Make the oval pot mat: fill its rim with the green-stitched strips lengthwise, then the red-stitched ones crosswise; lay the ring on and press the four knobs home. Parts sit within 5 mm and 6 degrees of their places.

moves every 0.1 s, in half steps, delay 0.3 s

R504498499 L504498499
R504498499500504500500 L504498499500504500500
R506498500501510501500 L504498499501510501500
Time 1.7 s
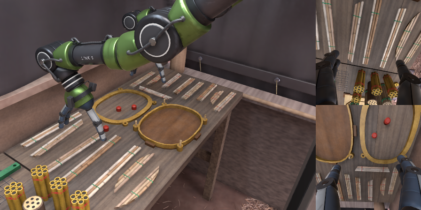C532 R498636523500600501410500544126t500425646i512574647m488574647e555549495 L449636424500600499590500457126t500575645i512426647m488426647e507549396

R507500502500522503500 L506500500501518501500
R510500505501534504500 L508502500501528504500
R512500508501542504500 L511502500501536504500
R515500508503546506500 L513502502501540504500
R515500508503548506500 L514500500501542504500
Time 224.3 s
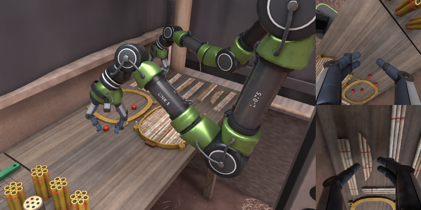C532 R509662584500600499587499450033t500476645i512526646m488526646e581607510 L470630421500600501400500492036t500527645i512474647m488474646e551618383

hold
R501498499i500501500m500501500
hold
hold
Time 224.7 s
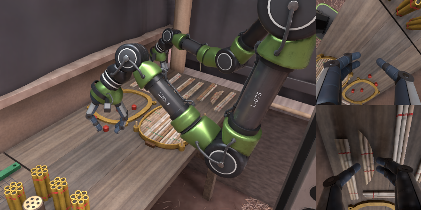C532 R509665584500600499587500450036t500473646i512526647m488526647e581607510 L470630421500600501400500492036t500527645i512474647m488474646e551618383

hold
hold
R503498500
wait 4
R499508499
R497516497
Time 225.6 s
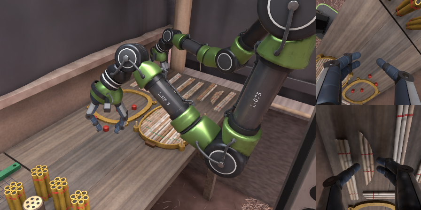C532 R509665584499600499587500450037t500472646i512526647m488526647e581607510 L470630421500600501400500492036t500527645i512474647m488474646e551618383

R497520497
R500516497
hold
R501504499
hold
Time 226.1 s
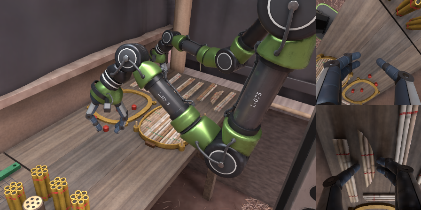C532 R509667584500600499587500450037t500472646i512526647m488526647e581607510 L470630421500600501400500492036t500527645i512474647m488474646e551618383

Rt500504500i500496500m500496500
Rt500505500i500495500m500495500
Rt500505500
Rt500502500i500499500m500499500
Rt500503499i500498500m500498500
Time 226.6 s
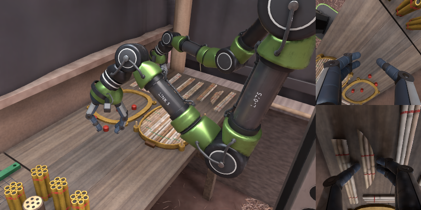C532 R509668584499600499587500450032t500475646i512524646m488524646e581606510 L470630421500600501400500492036t500527645i512474647m488474646e551618383

R501500499500502497500t500503499
hold
R501500499
R501500499500500500500
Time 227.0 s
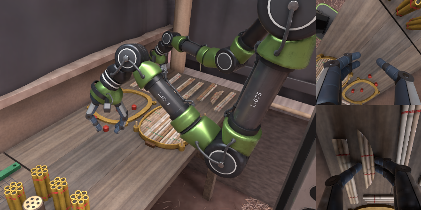C532 R509668584499600499587500450027t500477645i512521646m488522646e581606510 L470630421500600501400500492036t500527645i512474647m488474646e551618383

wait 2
R503498497
R506492495
R512486492
R522480488
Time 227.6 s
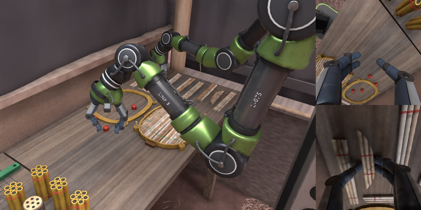C532 R509668584500600499587499450027t500477645i512521647m488521646e580606510 L470630421500600501400500492036t500527645i512474647m488474646e551618383

R530478485
R540484479500502500500
R546490476
R553498472
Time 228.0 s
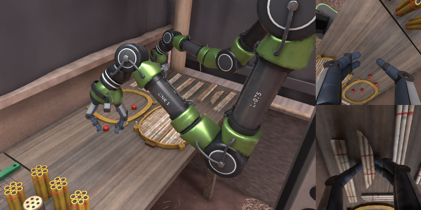C532 R511666583500600499587500450027t500477645i512522647m488522647e583608508 L470630421500600501400500492036t500527645i512474647m488474646e551618383

R555498474500502500500
R552498473
R548498475
R539498477
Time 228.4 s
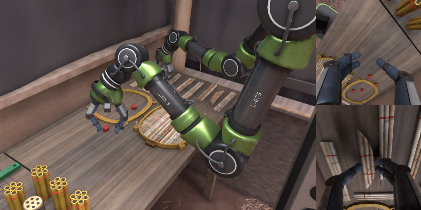C532 R519665580500600500586500449027t500478645i512522647m488522647e588611503 L470630421500600501400500492036t500527645i512474647m488474646e551618383

R530500483
R520504489
R512508495
R506510497
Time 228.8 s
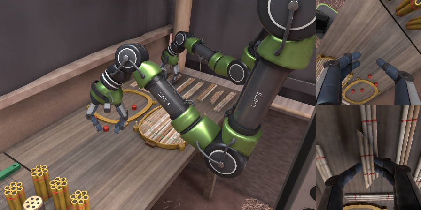C532 R525665576500600500586500449027t500478645i512522647m488522647e593614499 L470630421500600501400500492036t500527645i512474647m488474646e551618383

R503510497
hold
R502504496500502500500
R500500497
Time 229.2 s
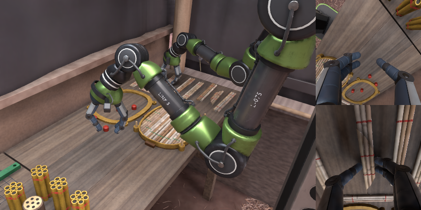C532 R526666576500600499586500449027t500478645i512522647m488522647e594614498 L470630421500600501400500492036t500527645i512474647m488474646e551618383

hold
Ri500498499m500498499
hold
hold
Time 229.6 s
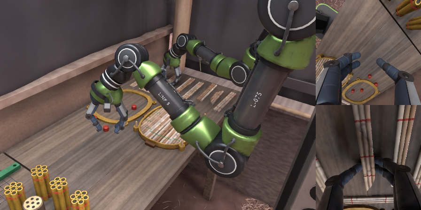C532 R526667575500600499585500448026t500478645i512521647m488521647e594614498 L470630421500600501400500492036t500527645i512474647m488474646e551618383

R501488499
R503478497500498500500
R505470485500490500500
R508470471500480500500
R509472454500470500500
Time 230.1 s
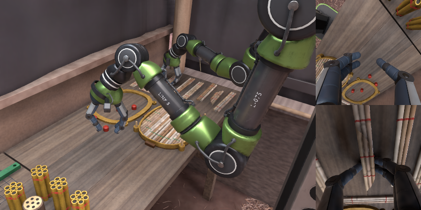C532 R526666575500600499585500448026t500478645i512521646m488521646e594614498 L470630421500600501400500492036t500527645i512474647m488474646e551618383

R511476441500464500500
R512478434500458500500
R512478431500456500500
R514478430500456500500
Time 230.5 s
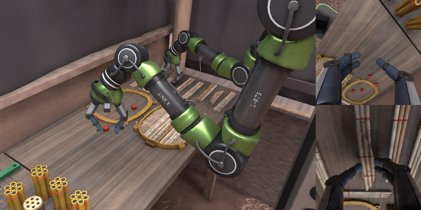C532 R527662571500600499590500457026t500478645i512521646m488521646e596615495 L470630421500600501400500492036t500527645i512474647m488474646e551618383

R514478430499456499500
R512482428500456497500
R511486430500456497500
R511492430503456497500
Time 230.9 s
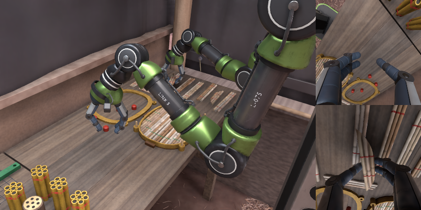C532 R529659561500600500598500479026t500478645i512521646m488521646e600617489 L470630421500600501400500492036t500527645i512474647m488474646e551618383

R512496431504456496500
R511496430506456495500
R511496427506456495500
R512496428504456493500
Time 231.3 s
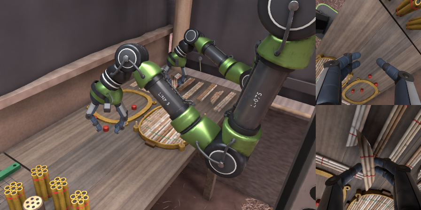C532 R531657550502600501600498502026t500478645i512521646m488521646e603618484 L470630421500600501400500492036t500527645i512474647m488474646e551618383

R514498427504456493500
R512498428504458493500
R511498427504458493500
R512496428503458492500
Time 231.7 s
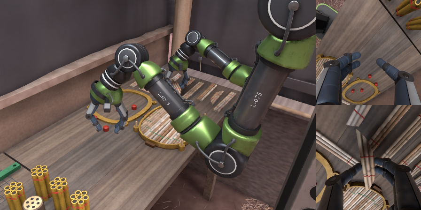C532 R532656539504600506596494526026t500478645i512521646m488521646e607618479 L470630421500600501400500492036t500527645i512474647m488474646e551618383

R514496430503456492500
R512498431503456492500
R512498431503456492500
R512498431502458490500
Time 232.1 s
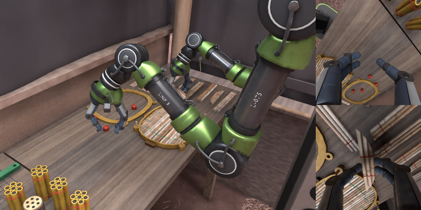C532 R534656528507599510588490547026t500478645i512521646m488521646e610619476 L470630421500600501400500492036t500527645i512474647m488474646e551618383

R512498431502458490500
R511498432503458489500
R511500435503458489500
R510510444502464490500
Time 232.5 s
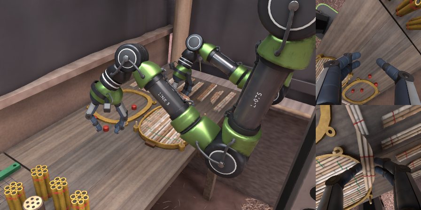C532 R536656518509599514574485566026t500478645i512521646m488521646e613619473 L470630421500600501400500492036t500527645i512474647m488474646e551618383

R510522455500472492500
R508532471499482496500
R506532483
R504524493
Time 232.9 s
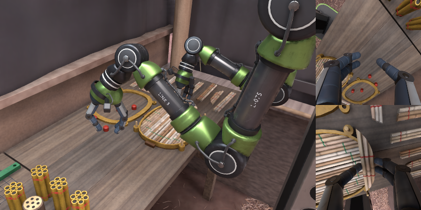C532 R537656508511598518557479580026t500478645i512521646m488521646e616618472 L470630420500600501400500492036t500527645i512474647m488474646e551618383

hold
hold
hold
hold
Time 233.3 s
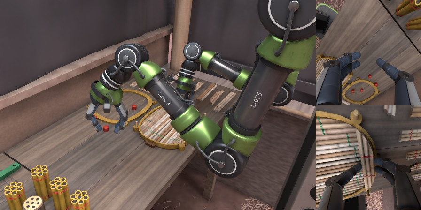C532 R538661506511598518552479583026t500478645i512521646m488521646e617618472 L470630421500600501400500492036t500527645i512474647m488474646e551618383

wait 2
R500502497501502499500
R500506497
R500508497
Rt500501500
R501504499i500499500m500499500
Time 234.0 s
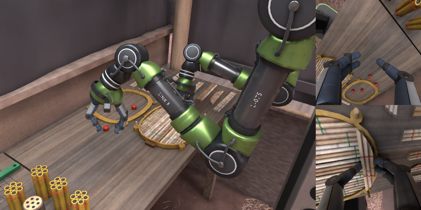C532 R538662505512598518552479583026t500478645i512521646m488521646e617618472 L470630421500600501400500492036t500527645i512474647m488474646e551618383

Rt500499500i500501500m500501500
Rt500498500i500503500m500503500
Rt500497500i500504500m500504500
Rt500497500
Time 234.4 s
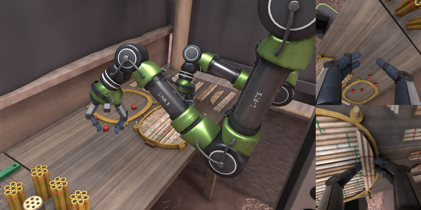C532 R538663505512598518552478582026t500478645i512521646m488521646e617618472 L470630421500600501400500492036t500527645i512474647m488474646e551618383

hold
Rt500498500
Rt500498500
R503500500t500498500
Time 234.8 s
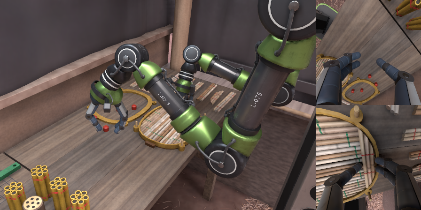C532 R538663505512598518552478582032t500475645i512525646m488525646e617618472 L470630421500600501400500492036t500527645i512474647m488474646e551618383

R504500502t500498500
R505500506
R507500507
R508500509
R508500509
R508500509
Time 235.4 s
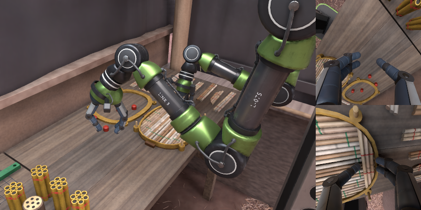C532 R538663506512598518552478582035t500473645i512525646m488525646e617618472 L470630420500600501400500492036t500527645i512474647m488474646e551618383

hold
hold
Rt500501501
hold
